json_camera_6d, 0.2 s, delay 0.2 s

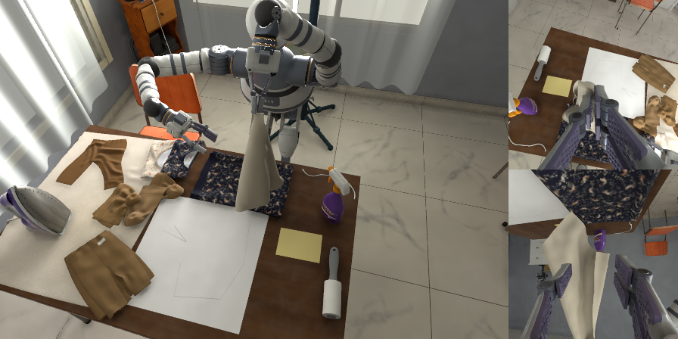R -168 -95 1181, 84 55 1, 46 -72 52, 59. L 7 -166 883, -12 95 29, -99 -11 -5, 2. Camera 1064, -3 -62 -78
{"right": {"position": [-0.168, -0.095, 1.181], "rotation": [-0.289, 0.434, 0.853, 0.463, -0.717, 0.521], "gripper": 0.059}, "left": {"position": [0.007, -0.166, 0.883], "rotation": [0.019, 0.290, -0.957, -0.992, -0.112, -0.053], "gripper": 0.002}}

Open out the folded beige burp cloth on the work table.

{"right": {"position": [-0.126, -0.066, 1.166], "rotation": [-0.242, 0.539, 0.807, 0.226, -0.777, 0.587], "gripper": 0.056}, "left": {"position": [0.007, -0.166, 0.883], "rotation": [0.016, 0.292, -0.956, -0.992, -0.112, -0.051], "gripper": 0.000}}
